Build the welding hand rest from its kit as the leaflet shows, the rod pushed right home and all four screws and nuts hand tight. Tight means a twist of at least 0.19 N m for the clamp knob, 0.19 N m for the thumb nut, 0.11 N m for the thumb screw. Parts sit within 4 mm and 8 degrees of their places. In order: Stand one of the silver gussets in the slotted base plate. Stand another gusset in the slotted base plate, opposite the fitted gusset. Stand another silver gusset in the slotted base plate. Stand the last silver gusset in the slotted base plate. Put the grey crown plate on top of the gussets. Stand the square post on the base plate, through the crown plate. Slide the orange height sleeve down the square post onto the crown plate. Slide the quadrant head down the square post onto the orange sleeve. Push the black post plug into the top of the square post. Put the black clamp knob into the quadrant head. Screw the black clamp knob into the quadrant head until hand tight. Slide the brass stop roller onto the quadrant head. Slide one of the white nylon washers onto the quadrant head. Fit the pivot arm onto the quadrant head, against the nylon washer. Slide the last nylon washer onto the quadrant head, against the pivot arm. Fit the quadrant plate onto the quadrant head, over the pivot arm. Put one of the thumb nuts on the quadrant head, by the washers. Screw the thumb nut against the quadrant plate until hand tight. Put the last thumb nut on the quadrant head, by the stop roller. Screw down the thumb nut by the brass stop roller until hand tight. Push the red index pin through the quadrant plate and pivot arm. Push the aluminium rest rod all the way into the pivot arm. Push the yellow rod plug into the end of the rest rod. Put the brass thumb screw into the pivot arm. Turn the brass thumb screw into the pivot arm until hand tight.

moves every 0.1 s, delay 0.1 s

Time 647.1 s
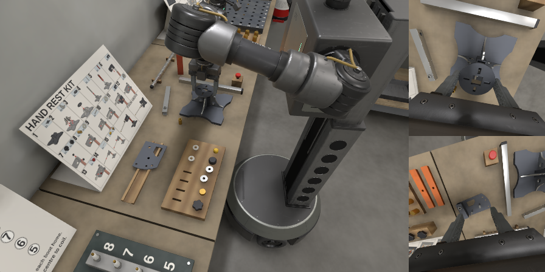C550 R511648518500600500473499404060e536565572 L499670450500600500595500469075e490577395

L504507506
L501507500
L500507498
hold
hold
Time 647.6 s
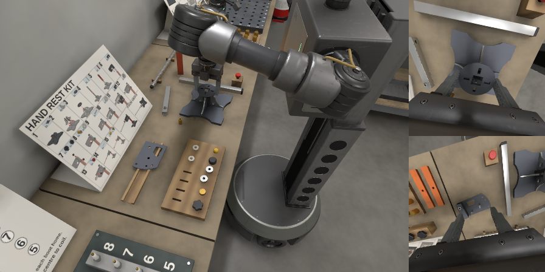C550 R511648518500600500473500404060e536565572 L501674454500600500595500469075e490580399

hold
L502501500
L502502500
L502503500
L501502500
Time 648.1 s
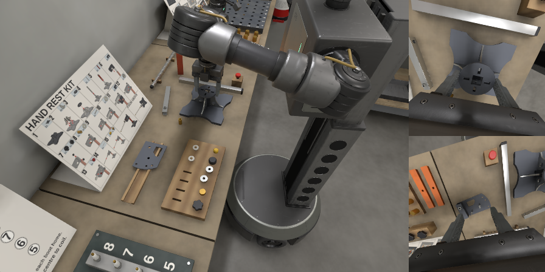C550 R511648518500600500473499404060e536565572 L502675454500600500595500469075e490581399

L501502500
hold
hold
L500500499
hold
hold
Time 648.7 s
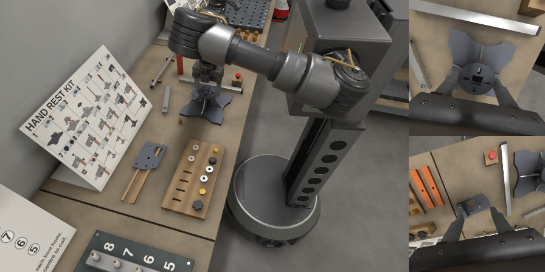C550 R511648518500600500473499404060e536565572 L502676454500600500595500469075e490581399

hold
L500500500
L500501500
L500502500
L500502500
hold
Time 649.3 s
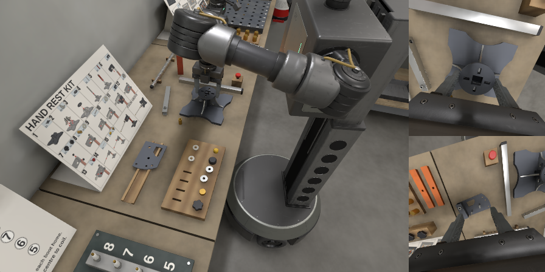C550 R511648518500600500473499404060e536565572 L502676454500600500595500469075e490582399

L500501500
L500502500
hold
L500501499
hold
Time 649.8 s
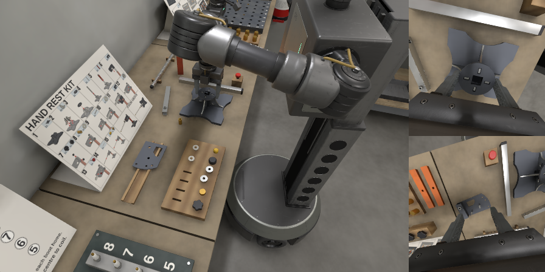C550 R511648518500600500473499404060e536565572 L502677454500600500595500469075e490583399

hold
L500499500
hold
L500500500
L500501500
L500502500
L500502500
L500502500
